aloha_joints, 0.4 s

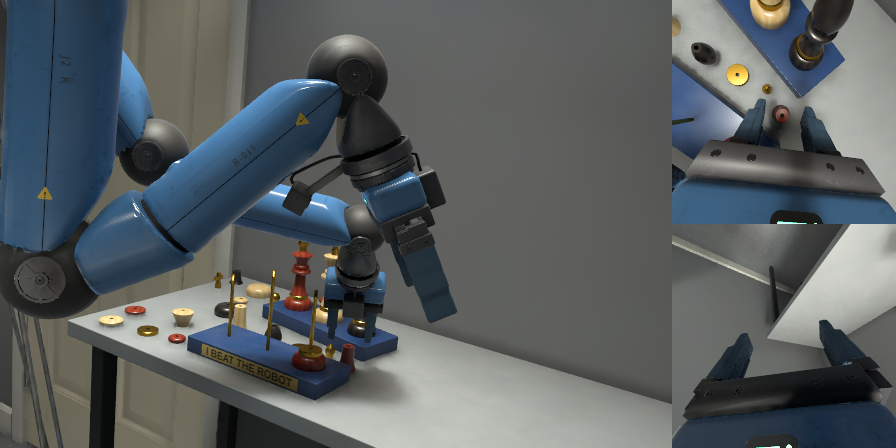R joints 26 -10 144 0 -107 4, 375 -358 281, 41 -20 -89, 49 87 3, 94. L joints -31 30 51 -29 -79 -91, 589 26 70, 29 37 -88, 79 -61 0, 50. Torso joints 784. Base. Camera -95 -835 467, 58 79 -19, 81 -57 10
[-0.550, 0.522, 0.894, -0.498, -1.379, -1.593, 0.54, 0.449, -0.179, 2.521, -0.001, -1.866, 0.070, 1.00, 0.784, 0.000, 0.000, 0.000]

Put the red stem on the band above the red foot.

[-0.549, 0.531, 0.860, -0.499, -1.354, -1.583, 0.54, 0.449, -0.178, 2.521, -0.001, -1.866, 0.070, 1.00, 0.784, 0.000, 0.000, -0.001]
